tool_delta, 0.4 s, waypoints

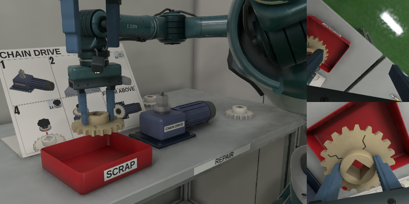R -130 210 694, 1 100 0, -88 1 -48, 51. L -94 30 515, 0 100 0, -36 0 -93, 110. Base. Camera 1183, 0 25 97, 100 1 0

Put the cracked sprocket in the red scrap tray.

R502505541499500499490 L500500500 B500500500
